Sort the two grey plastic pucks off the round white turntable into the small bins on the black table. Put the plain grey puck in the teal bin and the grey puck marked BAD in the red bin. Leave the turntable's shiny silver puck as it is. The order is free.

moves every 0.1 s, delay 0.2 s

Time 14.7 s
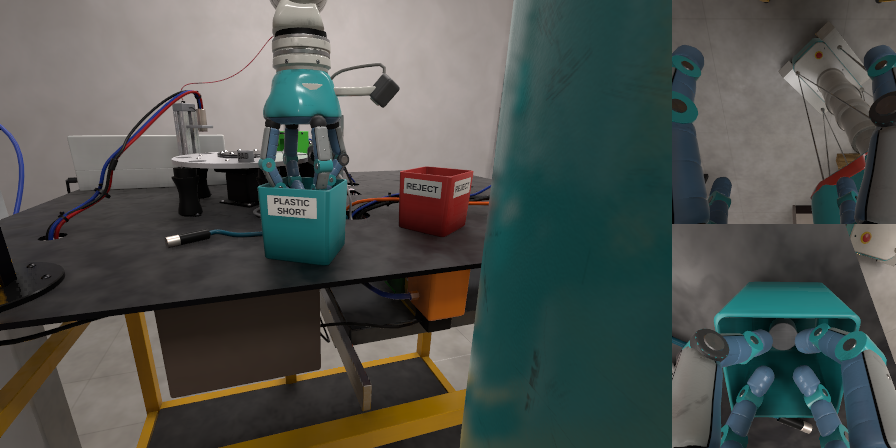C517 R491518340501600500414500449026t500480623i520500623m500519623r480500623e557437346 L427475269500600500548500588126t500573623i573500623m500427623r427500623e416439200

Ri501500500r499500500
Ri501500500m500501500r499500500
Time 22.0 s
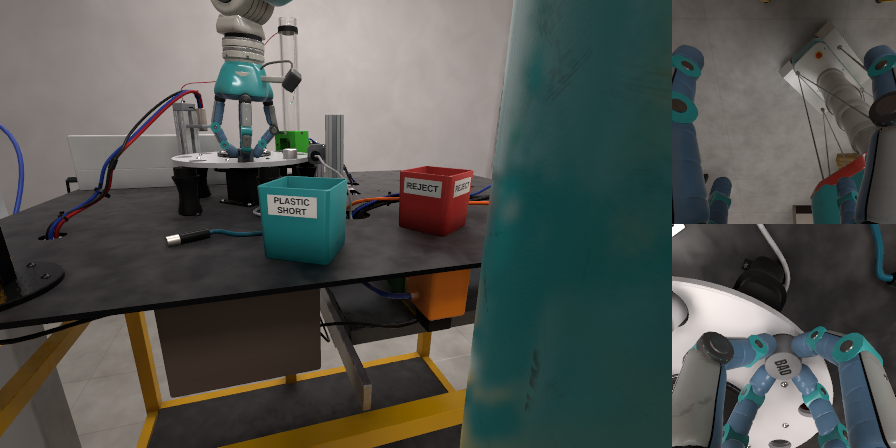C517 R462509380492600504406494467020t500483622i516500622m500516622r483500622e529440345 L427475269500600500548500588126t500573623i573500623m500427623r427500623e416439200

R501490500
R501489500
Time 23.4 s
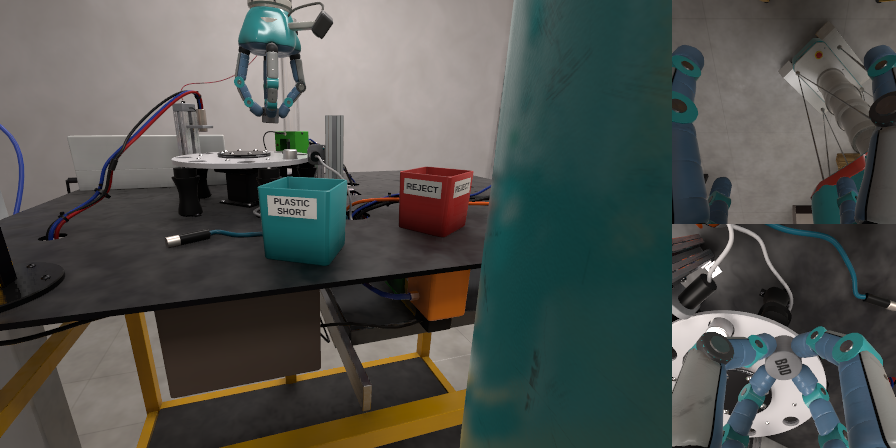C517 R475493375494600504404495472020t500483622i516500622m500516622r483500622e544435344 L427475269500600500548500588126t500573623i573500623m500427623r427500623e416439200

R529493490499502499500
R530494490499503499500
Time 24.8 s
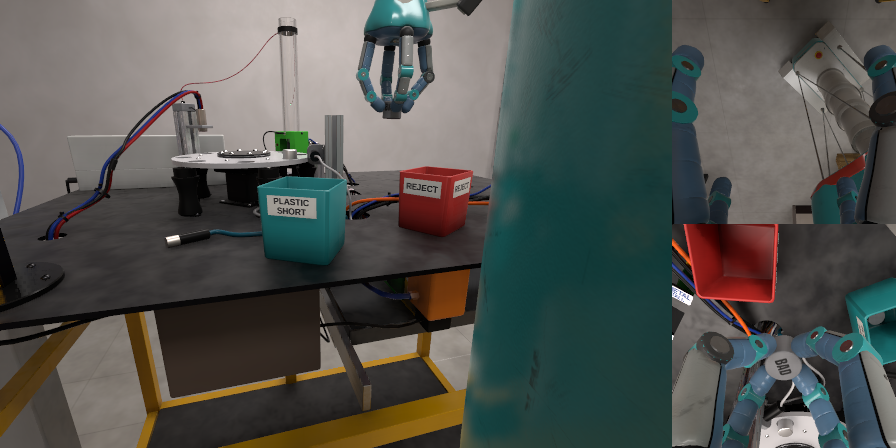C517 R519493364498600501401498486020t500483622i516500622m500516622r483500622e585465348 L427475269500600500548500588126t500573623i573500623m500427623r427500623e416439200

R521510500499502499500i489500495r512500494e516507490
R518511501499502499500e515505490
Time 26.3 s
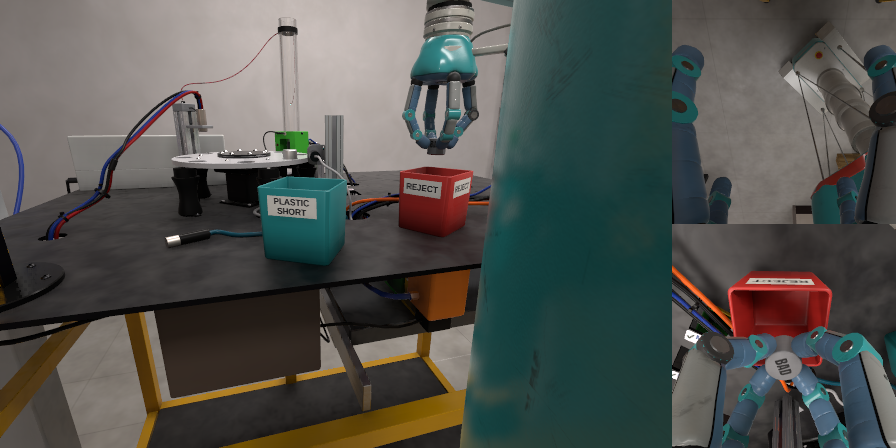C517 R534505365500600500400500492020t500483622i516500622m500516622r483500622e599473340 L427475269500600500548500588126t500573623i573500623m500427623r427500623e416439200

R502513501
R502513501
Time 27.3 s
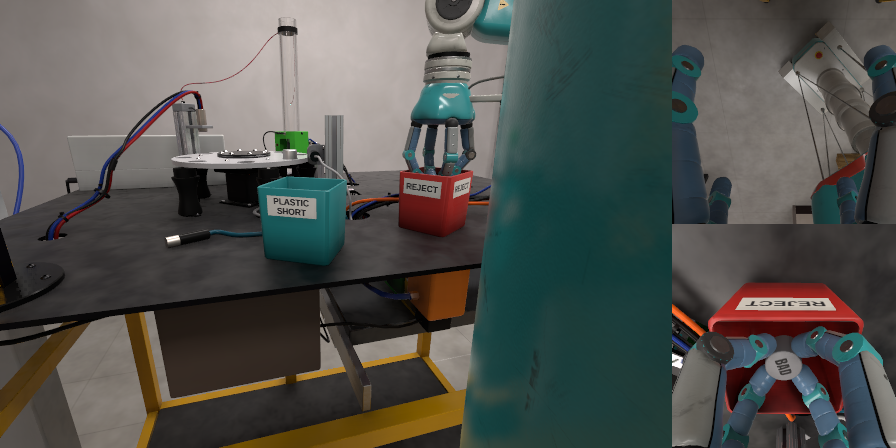C517 R535518366499600500400499493020t500483622i516500622m500516622r483500622e602476338 L427475269500600500548500588126t500573623i573500623m500427623r427500623e416439200

Rt500506497i494500498m500493497r506500497
Rt500499500i499500500m500499500r501500500
Rt500498500i501500500m500501500r499500500
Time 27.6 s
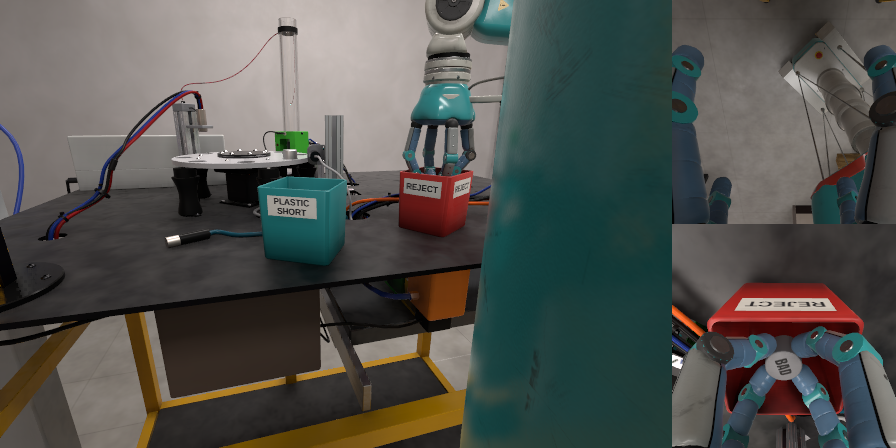C517 R535518366499600500400499493020t500483622i516500622m500516622r483500622e602477338 L427475269500600500548500588126t500573623i573500623m500427623r427500623e416439200

Rt500498500i502500500m500502500r498500500
hold
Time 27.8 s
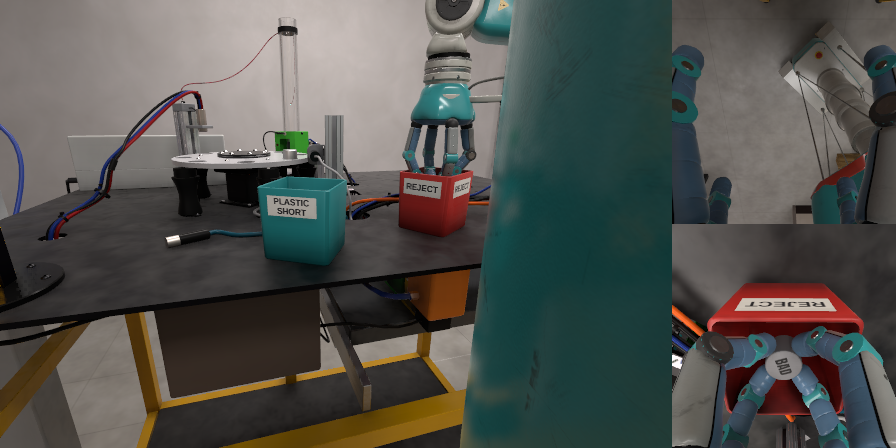C517 R535518366499600500400499493021t500483623i517500622m500517622r482500622e602477338 L427475269500600500548500588126t500573623i573500623m500427623r427500623e416439200

hold
hold
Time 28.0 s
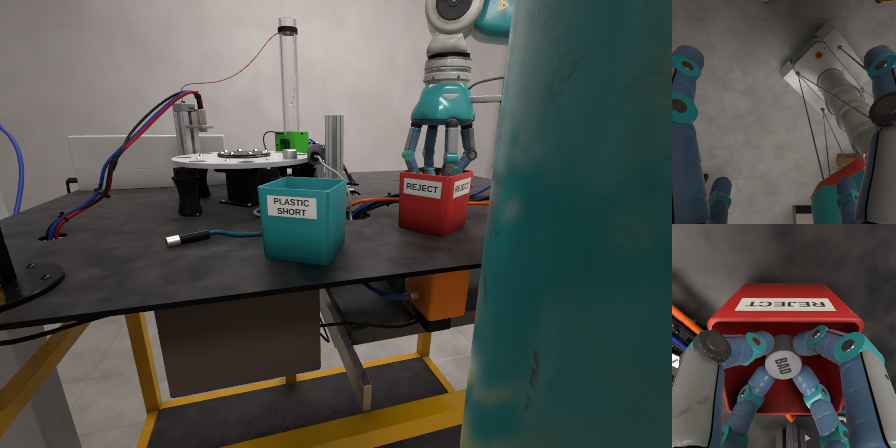C517 R535518366499600500400499493024t500481623i518500622m500518622r481500622e602477338 L427475269500600500548500588126t500573623i573500623m500427623r427500623e416439200

Rt500499500i501500500m500501500
Rt500498501i502500501m500502501r499500501
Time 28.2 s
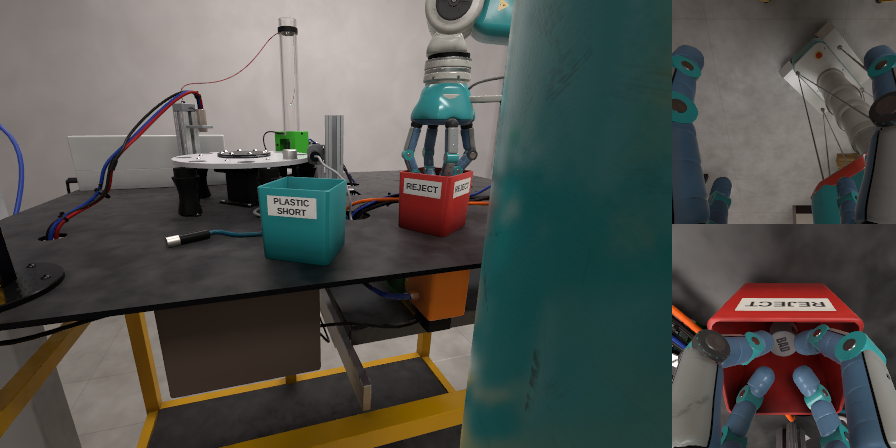C517 R535518366499600500400499493025t500481623i519500622m500519622r481500622e602477338 L427475269500600500548500588126t500573623i573500623m500427623r427500623e416439200

Rr498500501
hold
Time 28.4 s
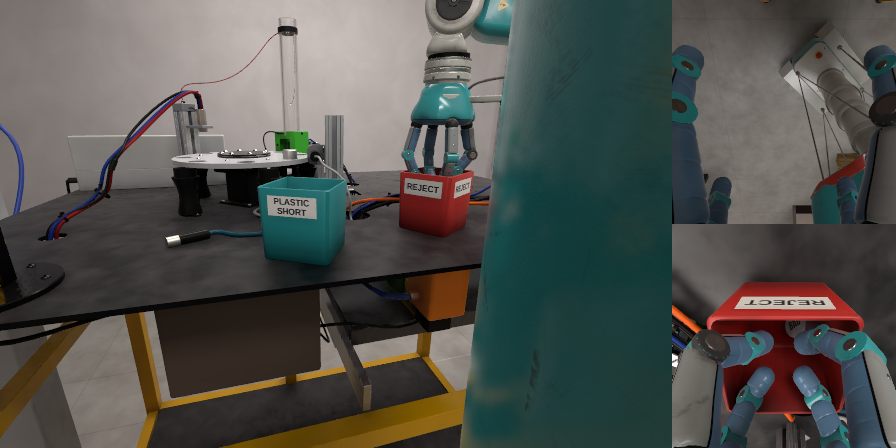C517 R535518366499600500400499493025t500481623i519500622m500519622r481500622e602477338 L427475269500600500548500588126t500573623i573500623m500427623r427500623e416439200

Rt500499500i501500500m500501500
Ri501500500m500501500
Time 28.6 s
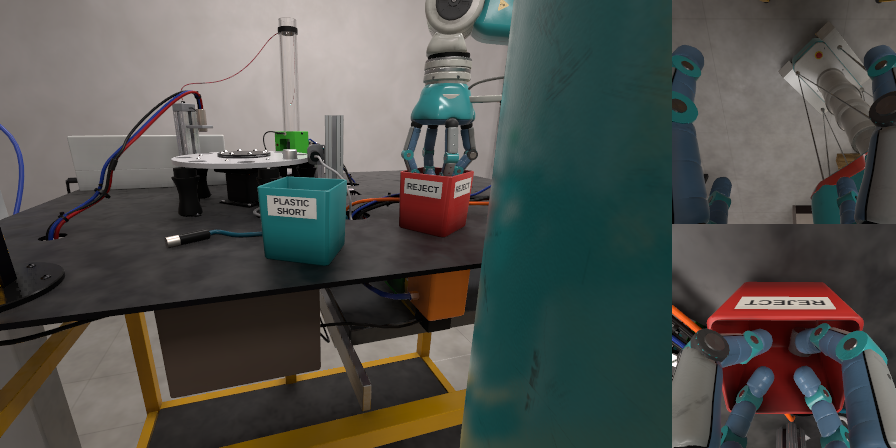C517 R535518366499600500400499493028t500479623i520500623m500520623r480500622e602477338 L427475269500600500548500588126t500573623i573500623m500427623r427500623e416439200

hold
R500496499
R500493499
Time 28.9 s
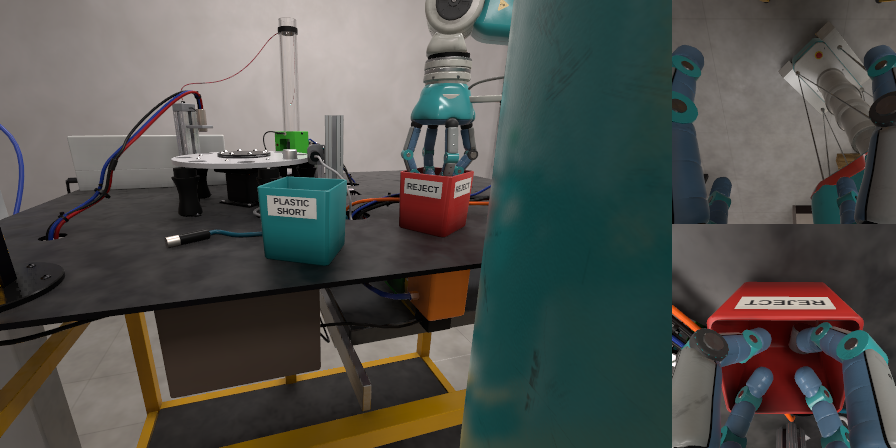C517 R535518366499600500400499493029t500478623i521500623m500521623r479500623e602477338 L427475269500600500548500588126t500573623i573500623m500427623r427500623e416439200

R500491500
R501490500
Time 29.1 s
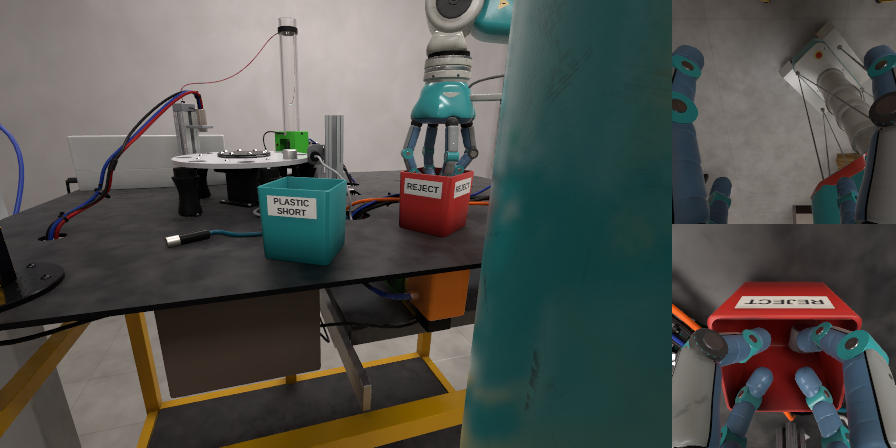C517 R535517366499600500400499493030t500478623i521500623m500521623r479500623e602476338 L427475269500600500548500588126t500573623i573500623m500427623r427500623e416439200

R501489500
R501488500t500494500i506500500m500506500r493500500
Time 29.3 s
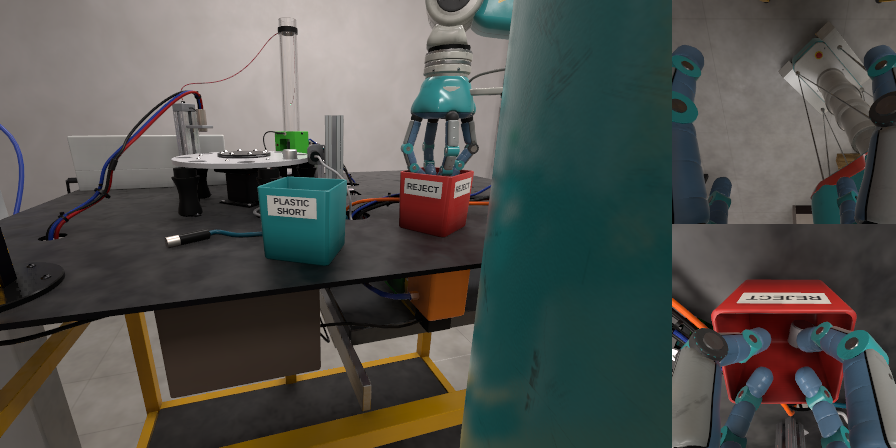C517 R535515366499600500400499493030t500478623i521500623m500521623r479500623e601476338 L427475269500600500548500588126t500573623i573500623m500427623r427500623e416439200

R500487500
R500486499500500499500t500493500i508500500m500508500r492500500
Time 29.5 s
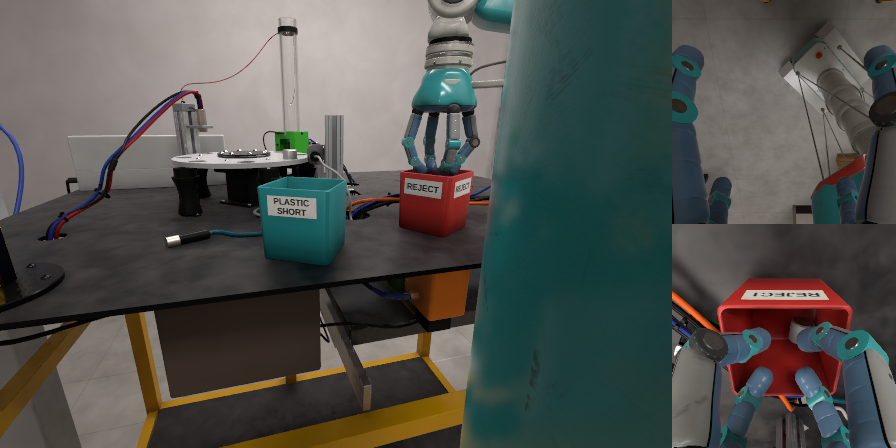C517 R535513366499600500400499493030t500478623i521500623m500522623r479500623e601476338 L427475269500600500548500588126t500573623i573500623m500427623r427500623e416439200

R501485500t500492500i509500500m500509500r492500500
R501485500r493500500
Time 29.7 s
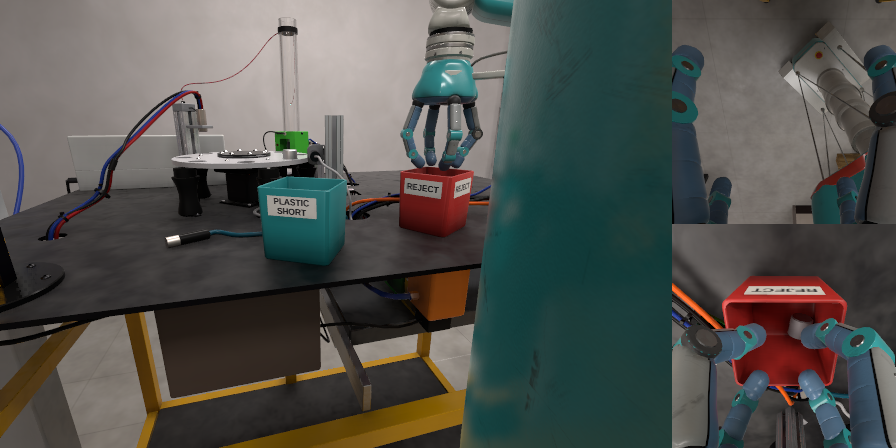C517 R535511366499600500400499493038t500474623i525500623m500525623r475500623e601475339 L427475269500600500548500588126t500573623i573500623m500427623r427500623e416439200

R500484499t500490500i510500500m500510500r490500500
R500484499t500494500i506500500m500506500r494500500
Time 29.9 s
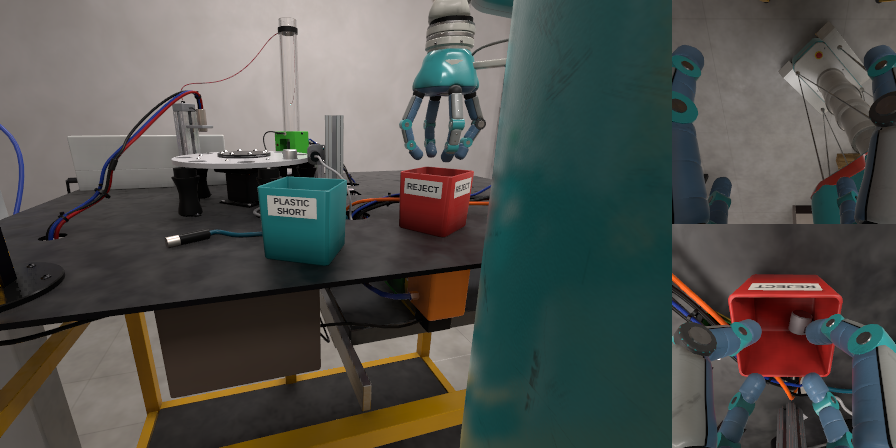C517 R535507366500600500400500493049t500468623i531500623m500531623r469500623e600475339 L427475269500600500548500588126t500573623i573500623m500427623r427500623e416439200

R499484499t500489500i512500500m500512500r488500500
R499485498t500495500i506500500m500506500r494500500
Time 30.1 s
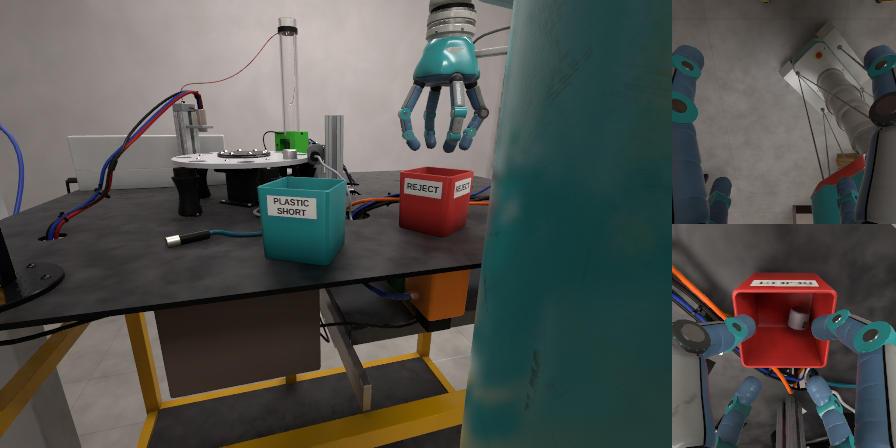C517 R535504366500600500400500493059t500463623i535500623m500536623r464500623e599474340 L427475269500600500548500588126t500573623i573500623m500427623r427500623e416439200

R500485498t500489500i513500500m500513500r487500500
R500485498t500495500i506500500m500506500r494500500
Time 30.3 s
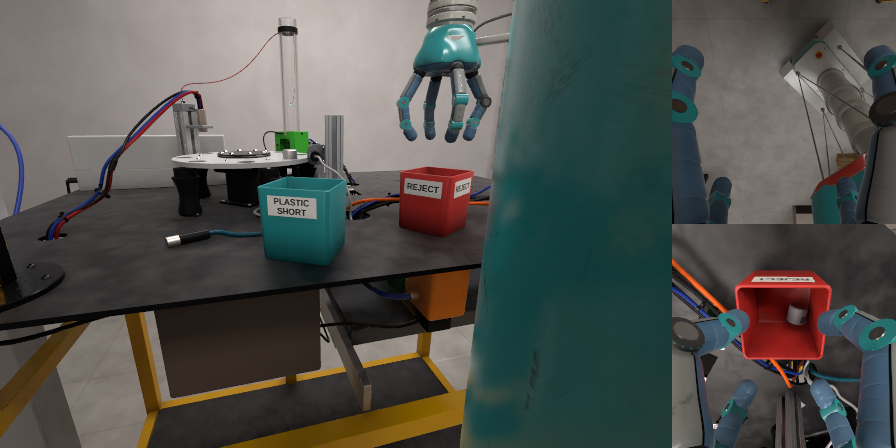C517 R535501365500600500400500493069t500458624i541500623m500541623r459500623e598473340 L427475269500600500548500588126t500573623i573500623m500427623r427500623e416439200

R499486498t500488500i512500500m500512500r488500500
R498487498t500495500i506500500m500506500r494500500
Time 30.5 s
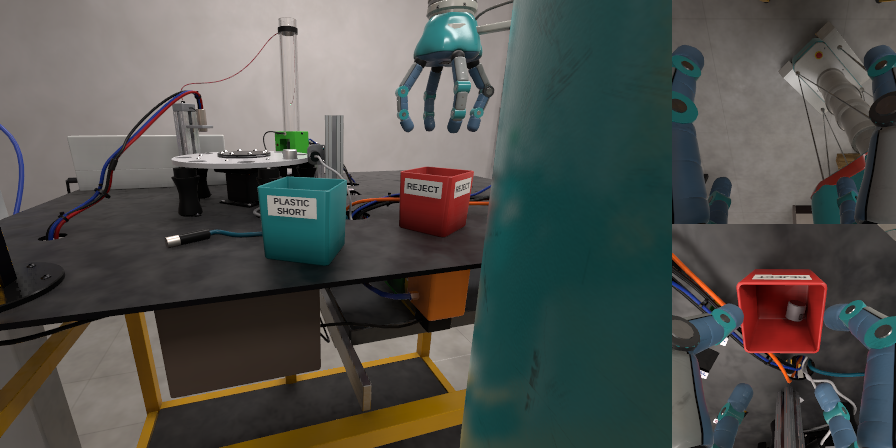C517 R535498365500600500400500493080t500453624i546500623m500546623r454500623e598472341 L427475269500600500548500588126t500573623i573500623m500427623r427500623e416439200

R498488497t500488500i512500500m500512500r488500500
R499489497t500495500i506500500m500506500r494500500
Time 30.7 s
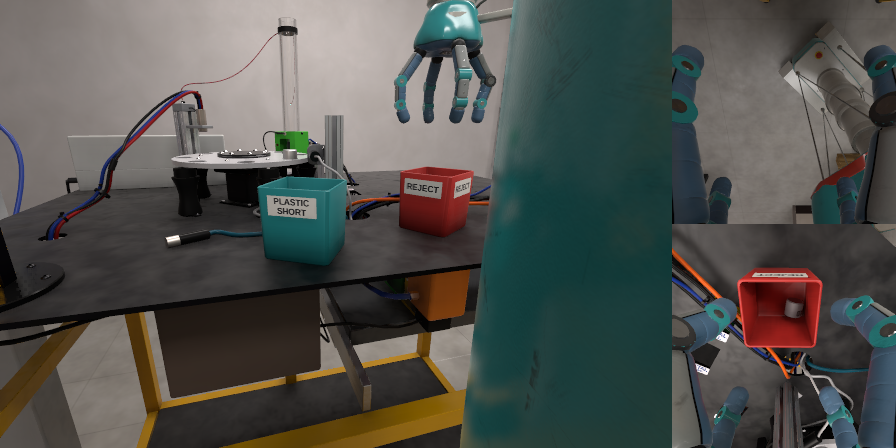C517 R535495365500600500400500493090t500448624i551500624m500551624r449500623e597471341 L427475269500600500548500588126t500573623i573500623m500427623r427500623e416439200

R499490498t500488500i512500500m500512500r488500500
R499492498t500496500i505500500m500504500r496500500
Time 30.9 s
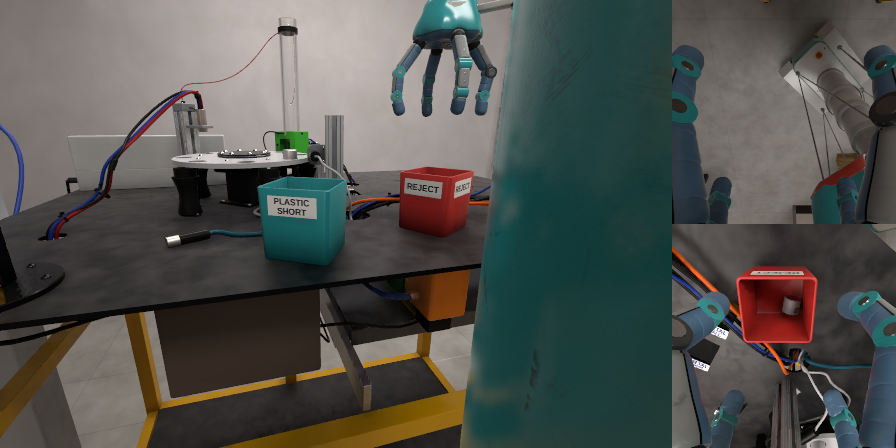C517 R534493364500600500400500493101t500442624i557500624m500557624r443500623e596470342 L427475269500600500548500588126t500573623i573500623m500427623r427500623e416439200

R499493498t500489499i511500499m500511499r489500499
R499495498t500491499i509500499m500509499r491500499
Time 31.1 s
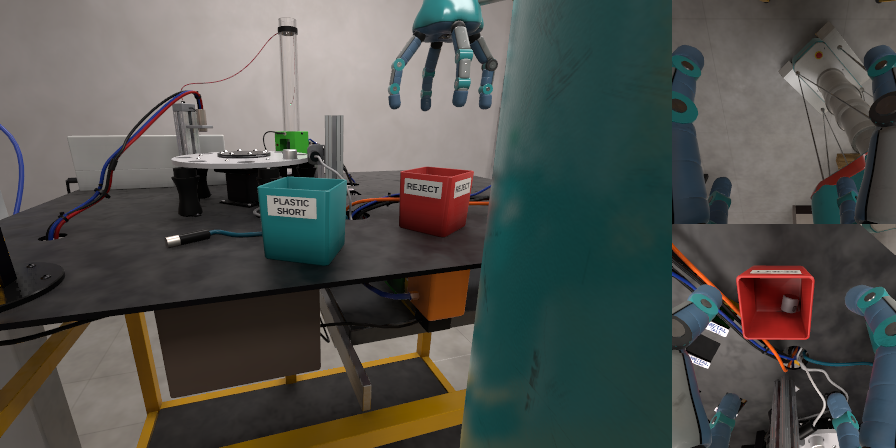C517 R534491364500600500400500493112t500437624i562500624m500563624r438500624e595470342 L427475269500600500548500588126t500573623i573500623m500427623r427500623e416439200

R500497499
Rr496500500
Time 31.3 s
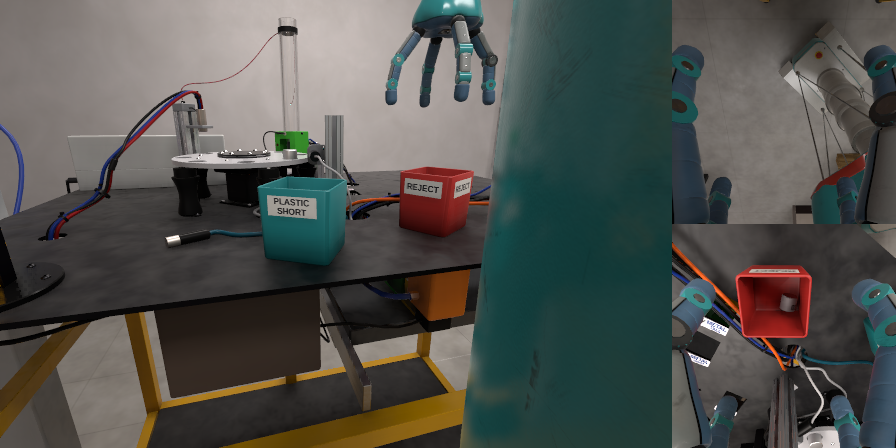C517 R533490363500600500400500493122t500432624i567500624m500567624r433500623e595469343 L427475269500600500548500588126t500573623i573500623m500427623r427500623e416439200

hold
hold
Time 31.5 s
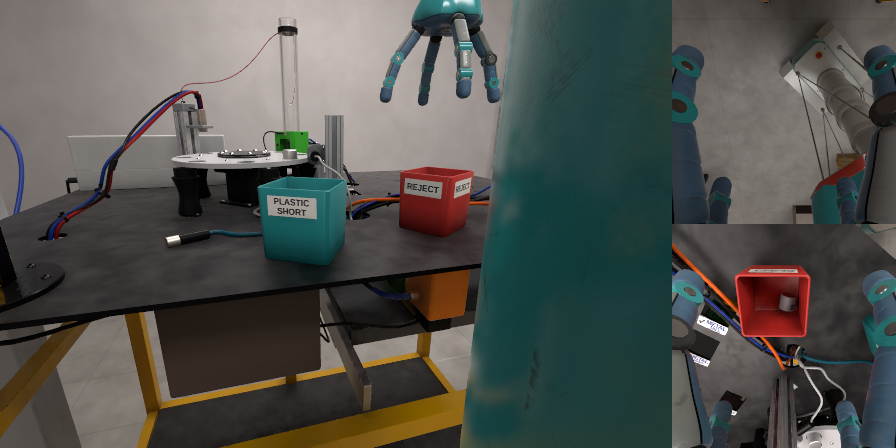C517 R533490363500600500400500493126t500427623i572500623m500572623r428500623e595469343 L427475269500600500548500588126t500573623i573500623m500427623r427500623e416439200

hold
hold
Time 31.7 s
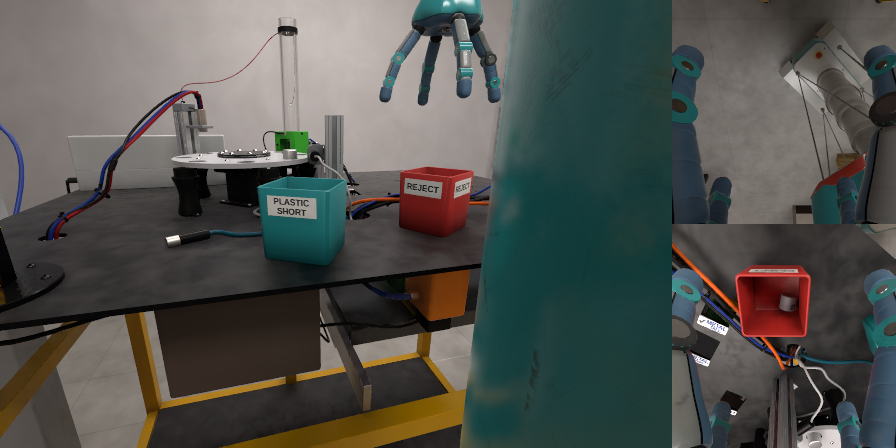C517 R533490363500600500400500493126t500427623i573500623m500573623r427500623e595469343 L427475269500600500548500588126t500573623i573500623m500427623r427500623e416439200

hold
hold
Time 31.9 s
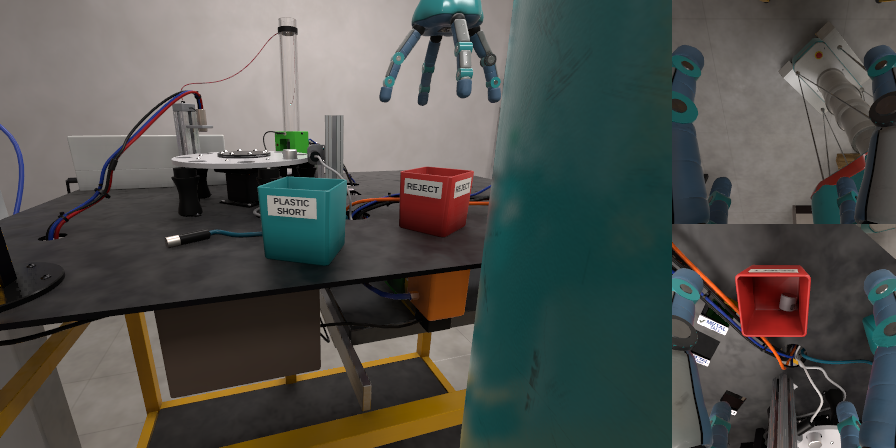C517 R533490363500600500400500493126t500427623i573500623m500573623r427500623e595469343 L427475269500600500548500588126t500573623i573500623m500427623r427500623e416439200

hold
hold
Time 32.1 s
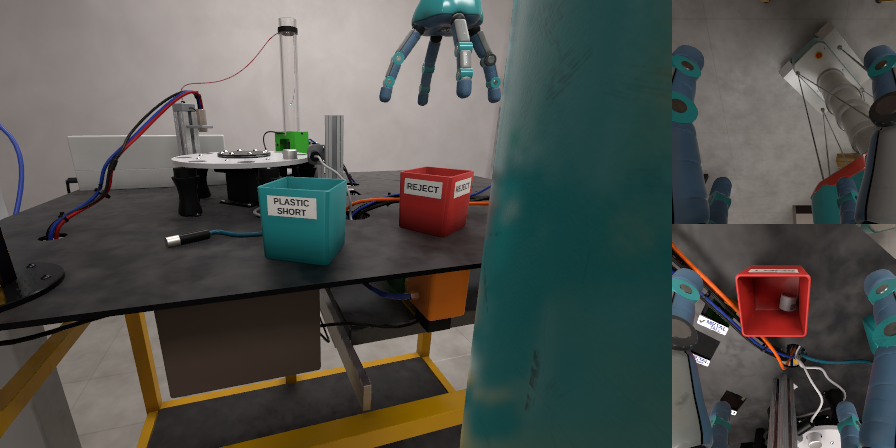C517 R533490363500600500400500493126t500427623i573500623m500573623r427500623e595469343 L427475269500600500548500588126t500573623i573500623m500427623r427500623e416439200

hold
hold
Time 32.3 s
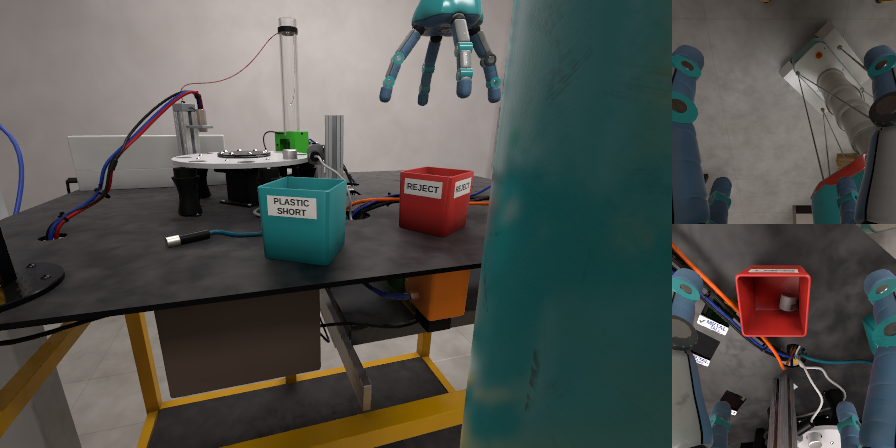C517 R533490363500600500400500493126t500427623i573500623m500573623r427500623e595469343 L427475269500600500548500588126t500573623i573500623m500427623r427500623e416439200

done
